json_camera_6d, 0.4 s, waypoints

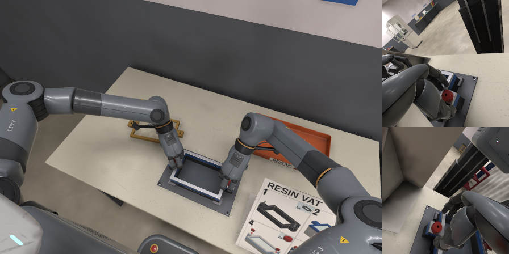R 146 182 742, 3 55 83, -62 66 -42, 54, tips 15 8 124, 26 78 125, 6 78 125, -13 40 67. L -74 123 830, 3 55 84, -49 -72 49, 46, tips 17 -15 123, 26 -78 125, 6 -78 125, -13 -40 67. Base. Camera 1699, -3 -55 -83
{"right": {"position": [0.146, 0.182, 0.742], "rotation": [0.784, 0.502, -0.366, -0.620, 0.665, -0.416], "gripper": 0.054, "thumb": [0.015, 0.008, 0.124], "index": [0.026, 0.078, 0.125], "middle": [0.006, 0.078, 0.125], "ring": [-0.013, 0.040, 0.067]}, "left": {"position": [-0.074, 0.123, 0.830], "rotation": [-0.870, 0.424, -0.250, -0.492, -0.722, 0.488], "gripper": 0.046, "thumb": [0.017, -0.015, 0.123], "index": [0.026, -0.078, 0.125], "middle": [0.006, -0.078, 0.125], "ring": [-0.013, -0.040, 0.067]}, "base": [0.000, 0.000, 0.000]}

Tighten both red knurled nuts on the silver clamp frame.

{"right": {"position": [0.147, 0.173, 0.729], "rotation": [0.779, 0.508, -0.369, -0.627, 0.662, -0.412], "gripper": 0.047, "thumb": [0.017, 0.015, 0.124], "index": [0.027, 0.078, 0.125], "middle": [0.006, 0.078, 0.124], "ring": [-0.013, 0.040, 0.066]}, "left": {"position": [-0.073, 0.126, 0.831], "rotation": [-0.645, 0.648, -0.404, -0.763, -0.524, 0.379], "gripper": 0.046, "thumb": [0.017, -0.015, 0.123], "index": [0.026, -0.079, 0.125], "middle": [0.006, -0.078, 0.125], "ring": [-0.013, -0.040, 0.066]}, "base": [-0.001, 0.000, -0.001]}
